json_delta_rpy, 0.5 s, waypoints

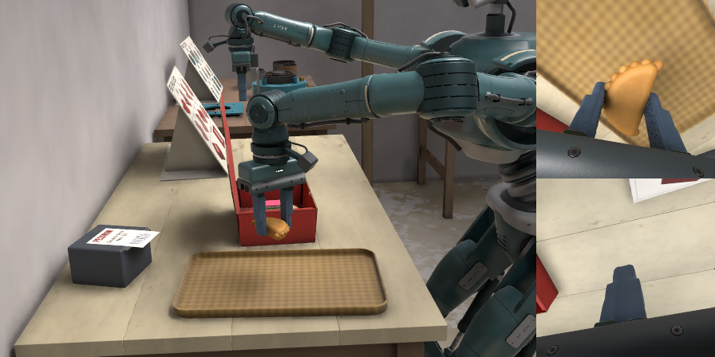R 550 -374 231, 0 0 -100, -3 -100 0, 0. L 518 269 111, 1 0 -100, 88 47 0, 41. Base. Camera 579 1367 538, -5 -95 -30, -100 6 -4

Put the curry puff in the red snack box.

{"right": {"position": {"x": 0.0, "y": 0.0, "z": 0.2}, "rotation": {"roll": -0.3, "pitch": -0.1, "yaw": 0.0}}, "left": {"position": {"x": -39.4, "y": -83.4, "z": 40.8}, "rotation": {"roll": 0.2, "pitch": 0.4, "yaw": -45.6}, "grip": 0.36}, "base": {"forward": 0.4, "left": 0.6, "turn_left": 0.0}}
